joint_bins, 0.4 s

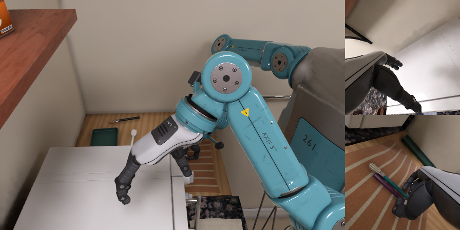R joints 13 80 -61 130 3 -64 99, 305 -374 919, -1 -4 -100, 93 -36 0, 12, tips 18 28 107, 18 65 108, 7 44 70. L joints 83 -10 -33 73 17 -114 39, 549 -4 1317, 0 0 -100, -100 0 0, 96, tips 15 12 123, 21 -106 124, 4 -106 125. Torso joints 439. Base. Camera 652 301 1704, -32 -73 -60, -92 40 0

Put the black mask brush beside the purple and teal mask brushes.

129 132 130 132 132 128 127 32 128 128 128 128 128 128 128 128 129 128 128 128 128 128 128 128 255 128 128 128 128 128 128 128 128 128 128 128 128 128
